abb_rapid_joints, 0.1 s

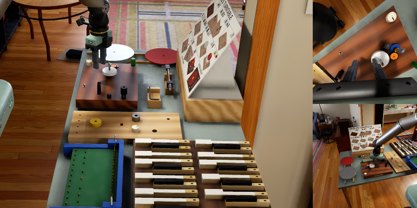R joints -35 33 8 103 -7 44 -103, 424 345 878, 0 0 -100, 50 87 0, 36. Torso joints 485. Base. Camera 542 -1275 1673, 5 86 -51, 100 -4 5
MoveAbsJ [-35.4,33.2,8.5,103.0,-6.7,44.2,-102.7], vmax, fine, tool0;
g_MoveTo 35.7;
Set_torso [484.6];
Set_base [0.0,0.0,0.0];

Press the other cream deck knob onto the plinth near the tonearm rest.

MoveAbsJ [-30.0,31.6,7.4,106.0,-5.8,42.6,-104.3], vmax, fine, tool0;
Set_base [0.0,0.1,0.0];
